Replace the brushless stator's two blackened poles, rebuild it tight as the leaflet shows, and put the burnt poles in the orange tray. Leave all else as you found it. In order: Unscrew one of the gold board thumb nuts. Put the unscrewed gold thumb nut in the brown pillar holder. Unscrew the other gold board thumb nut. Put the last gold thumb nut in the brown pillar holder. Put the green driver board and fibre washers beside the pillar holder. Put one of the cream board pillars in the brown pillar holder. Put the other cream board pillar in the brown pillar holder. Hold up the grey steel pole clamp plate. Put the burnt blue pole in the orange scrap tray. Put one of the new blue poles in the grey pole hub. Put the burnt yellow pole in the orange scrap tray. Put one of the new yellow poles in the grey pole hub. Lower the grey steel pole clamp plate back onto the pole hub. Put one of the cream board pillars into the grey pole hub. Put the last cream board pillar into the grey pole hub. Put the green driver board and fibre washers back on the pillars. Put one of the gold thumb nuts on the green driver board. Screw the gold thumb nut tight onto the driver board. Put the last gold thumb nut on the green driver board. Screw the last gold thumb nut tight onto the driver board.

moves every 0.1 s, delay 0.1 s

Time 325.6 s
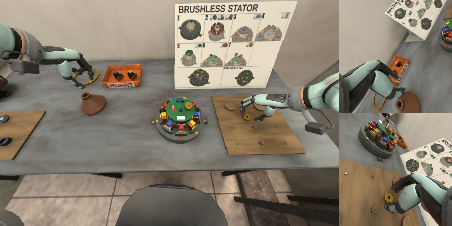C557 R572586304500600500429500570035t512516604i520563605m505563605e630520232 L438556317500600500468500405016t513481604i513441605m506464562e373517247 E503541

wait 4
R500503499
R501507499
R501508499
R500506499
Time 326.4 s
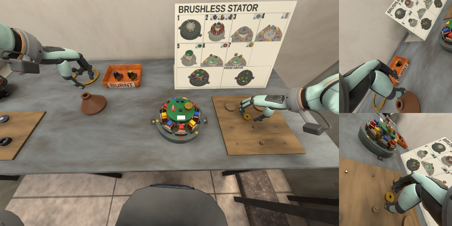C557 R572588304500600500429500570035t512516604i520563605m505563605e630521232 L438556317500600500468500405016t513481604i513441605m506464562e373517247 E503541

R500502499500499500500
hold
hold
Rt500503500i500497500m500497500
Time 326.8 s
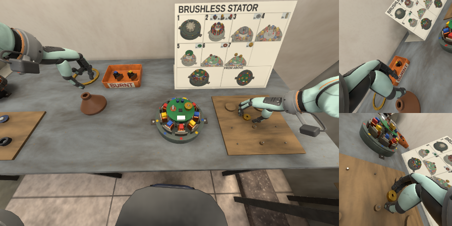C557 R572590304500600500428500570035t512516604i520563605m505563605e630521233 L438556317500600500468500405016t513481604i513441605m506464562e373517247 E503541

R500499499t500505500i500495500m500495500
Rm500495500
Rt500504500i500495500m500495500
Rt500504500i500495500m500495500
Rt500504500i500495500m500495500
